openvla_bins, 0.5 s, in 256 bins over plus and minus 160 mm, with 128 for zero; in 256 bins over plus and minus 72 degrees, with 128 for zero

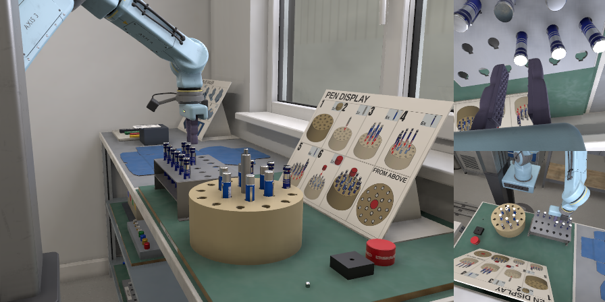R -91 -34 1085, 1 98 21, -36 -19 91, 23. Camera 350, 0 -98 -20

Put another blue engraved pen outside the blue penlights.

129 147 132 127 128 129 81
